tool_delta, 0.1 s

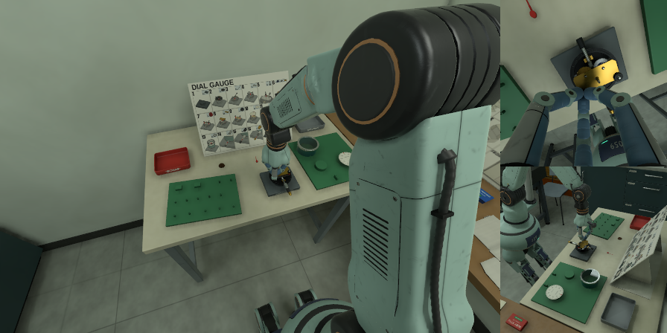R 90 565 445, 7 100 5, 78 -2 -63, 2, tips 0 -9 145, 7 5 145, -8 5 145. Base. Head -17 50. Camera 649, 0 76 64, 100 0 0

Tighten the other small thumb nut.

R501499499500500445506t500496500i503502500m497502500 B500500500
